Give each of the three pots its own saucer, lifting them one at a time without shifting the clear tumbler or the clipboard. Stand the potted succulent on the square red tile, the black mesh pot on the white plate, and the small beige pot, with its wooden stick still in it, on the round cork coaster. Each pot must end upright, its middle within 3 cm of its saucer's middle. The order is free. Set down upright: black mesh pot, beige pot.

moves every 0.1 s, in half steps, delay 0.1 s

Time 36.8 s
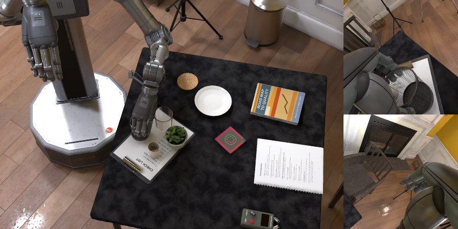C557 R419763469500600500517500401114t518487647i525624648m505625649r485625645l467623622e364770526 L468934520500600500534500594070t519482648i525391650m504396649r485398645l469399631e485913621

hold
L498490501
hold
hold
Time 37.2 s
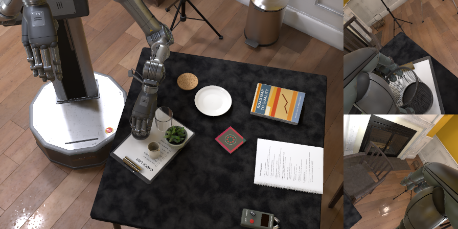C557 R419763469500600500517500401114t518487647i525624648m505625649r485625645l467623622e364770526 L468932520500600500534500594070t517482648i525392650m504396649r485398645l469399631e486912620

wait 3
L497496502
hold
hold
L497490502
L497482502
L499470503
L499460503
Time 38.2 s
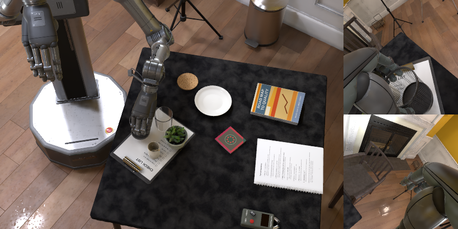C557 R419763469500600500517500401114t518487647i525624648m505625649r485625645l467623622e364770526 L468931520500600500534500594070t517482648i525392650m504396649r485398645l469399631e486912620

L498448504
L498438504
L499426505
L500420507
